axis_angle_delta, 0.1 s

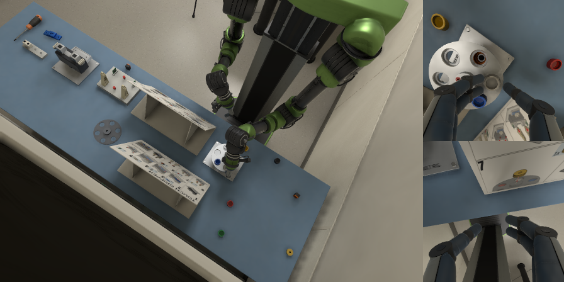R 286 -102 91, 0 0 -100, -9 -100 0, 41, tips 0 -29 146, 12 29 146, -12 29 146. L 519 74 93, 0 0 -100, 88 48 0, 32, tips 0 25 146, 12 -24 147, -12 -24 147. Base. Camera 904 68 1328, -34 -10 -93, -54 84 11

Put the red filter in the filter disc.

right position: 0.0 0.0 0.0; rotation: -0.99 -0.16 -0.01 0.1; gripper: 4.1; thumb: 0.0 -0.1 -0.1; index: 0.0 -0.1 0.0; middle: 0.0 -0.1 0.0
left position: 2.5 2.3 1.5; gripper: 3.3; thumb: 0.0 -0.1 0.0; index: 0.0 0.0 0.0; middle: 0.0 -0.1 0.0
base: 0.0 0.0 0.0
